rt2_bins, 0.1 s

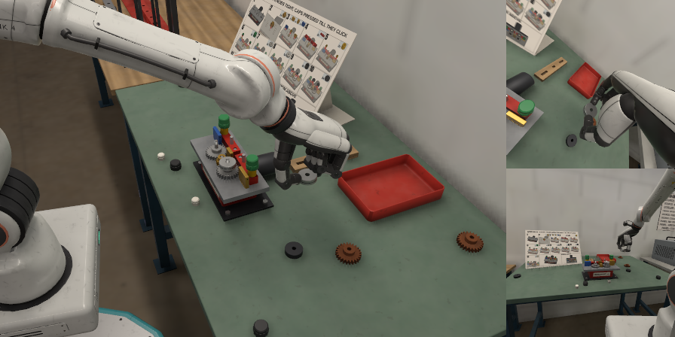R 618 -14 145, 3 -3 -100, 97 26 2, 15, tips 25 41 154, 25 91 155, 9 64 89, -14 61 79, -31 60 72. Base. Camera 358 -676 755, 17 75 -64, 98 -22 0

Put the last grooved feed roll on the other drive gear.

0 114 139 128 128 128 134 255 128 128 128 128 128 128 128 128 128 128 128 128 128 128 128 128 128 128
